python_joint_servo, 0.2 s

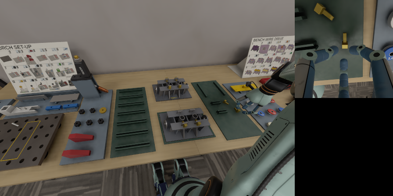R joints 54 22 92 11 60 70, 304 -407 48, 0 0 -100, -62 -78 0, 26, tips 0 -21 146, 18 11 146, -18 10 147. Torso joints 146. Base. Camera 60 199 536, 64 -9 -77, -14 -99 0
arm.servo_j([0.934, 0.383, 1.603, 0.191, 1.045, 1.220])
arm.gripper.move(0.026)
arm.move_thumb(0.000, -0.021, 0.146)
arm.move_index(0.018, 0.011, 0.146)
arm.move_middle(-0.018, 0.010, 0.147)
torso.move(0.146)
base.move(0.000, 0.000, 0.000)

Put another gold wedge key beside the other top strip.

arm.servo_j([0.933, 0.382, 1.606, 0.189, 1.036, 1.222])
arm.move_thumb(0.000, -0.021, 0.147)
arm.move_index(0.019, 0.011, 0.146)
